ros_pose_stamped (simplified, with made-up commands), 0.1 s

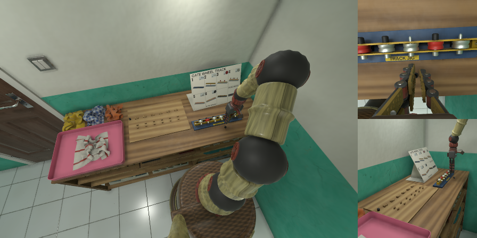R 447 -296 85, -2 0 -100, -1 -100 0, 9. Base. Camera 41 171 934, 50 -13 -85, -25 -97 0
pose: {position: {x: 0.4468, y: -0.2961, z: 0.0847}, orientation: {x: 1.000, y: -0.004, z: -0.012, w: 0.000}}
gripper: {position: 0.0091}
base: {forward: 0.0000, left: 0.0000, turn_left: 0.000}

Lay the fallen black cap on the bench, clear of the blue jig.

pose: {position: {x: 0.4622, y: -0.2944, z: 0.1037}, orientation: {x: 0.998, y: -0.004, z: -0.062, w: -0.002}}
gripper: {position: 0.0239}
